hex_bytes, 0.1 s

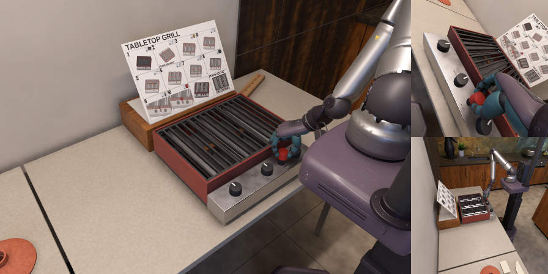R 263 708 781, -1 100 2, -94 -1 34, 23, tips 16 27 124, 25 64 126, 6 66 125, -10 43 56, -22 42 51. Base. Camera 833, 0 64 77, 100 -1 0

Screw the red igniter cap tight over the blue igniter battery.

7FD7FE808800800800B828017E280380481D80680281D803800800800800800800800800800
